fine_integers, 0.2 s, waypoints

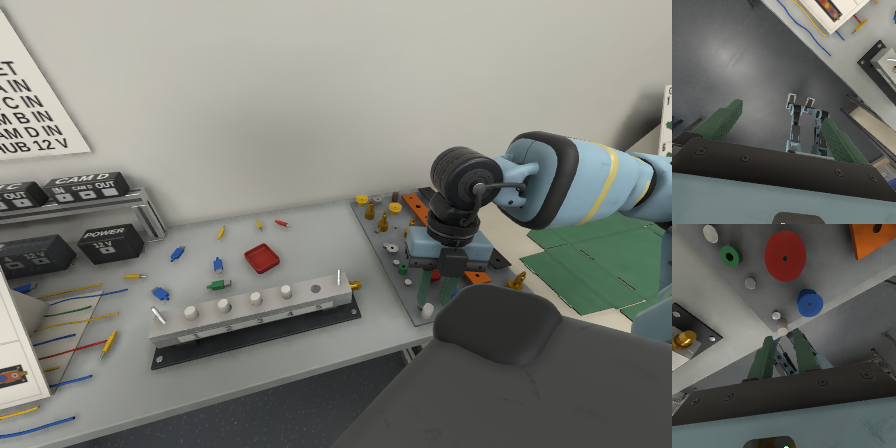R 282 -345 64, -15 15 -98, -71 -71 0, 27. L 399 290 291, 0 0 -100, 0 -100 0, 110. Base. Head -40 40. Camera 190 -54 441, 59 -49 -64, -64 -77 0
28179,-34538,6392,-28120,11694,3066,2687,39928,29015,29144,31408,27,6,11000,0,0,0,-6959,6981

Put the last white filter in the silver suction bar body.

28242,-34460,4892,-28117,11698,3053,2687,39926,29013,29142,31408,26,5,11000,4,10,0,-6955,6982
